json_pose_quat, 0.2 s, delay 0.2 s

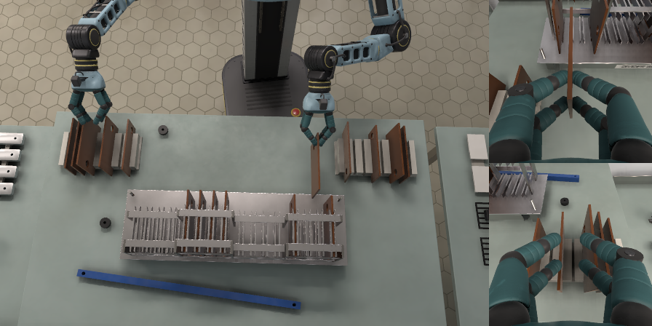R 433 -593 163, 82 -10 -57, -13 -99 0, 21, tips 19 -18 131, 19 19 131, -19 18 131, -19 -19 131. L 567 30 161, 81 -9 -57, -12 -99 -2, 0, tips 18 7 130, 19 -8 130, -19 -7 130, -19 7 130. Base. Camera 961 -208 1243, -31 3 -95, 11 99 -1
{"right": {"position": [0.433, -0.593, 0.163], "rotation": [0.027, 0.884, -0.057, 0.463], "gripper": 0.021, "thumb": [0.019, -0.018, 0.131], "index": [0.019, 0.019, 0.131], "middle": [-0.019, 0.018, 0.131], "ring": [-0.019, -0.019, 0.131]}, "left": {"position": [0.567, 0.030, 0.161], "rotation": [0.020, 0.885, -0.060, 0.461], "gripper": 0.000, "thumb": [0.018, 0.007, 0.130], "index": [0.019, -0.008, 0.130], "middle": [-0.019, -0.007, 0.130], "ring": [-0.019, 0.007, 0.130]}, "base": [0.000, 0.000, 0.000]}

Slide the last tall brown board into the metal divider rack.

{"right": {"position": [0.403, -0.628, 0.160], "rotation": [0.030, 0.885, -0.060, 0.461], "index": [0.019, 0.018, 0.131]}, "left": {"position": [0.567, 0.031, 0.162], "rotation": [0.020, 0.885, -0.060, 0.462], "thumb": [0.018, -0.015, 0.116], "index": [0.019, 0.027, 0.104], "middle": [-0.019, 0.027, 0.104], "ring": [-0.019, -0.027, 0.104]}}
